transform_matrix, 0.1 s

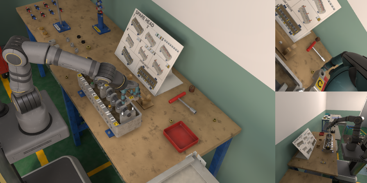R 429 -231 207, 0 -11 -99, 100 1 0, 45, tips 13 0 105, 13 76 105, 5 38 53. Base. Camera -20 -934 1101, 39 58 -72, 84 -55 2
matrix: -0.007 1.000 -0.003 0.429 0.994 0.007 -0.108 -0.231 -0.108 -0.004 -0.994 0.207; gripper: 0.045; thumb: 0.013 0.000 0.105; index: 0.013 0.076 0.105; middle: 0.005 0.038 0.053
base: 0.000 0.000 0.000

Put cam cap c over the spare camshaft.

matrix: -0.002 1.000 -0.008 0.406 0.994 0.001 -0.106 -0.239 -0.106 -0.009 -0.994 0.180; gripper: 0.030; thumb: 0.013 0.019 0.105; index: 0.014 0.057 0.105
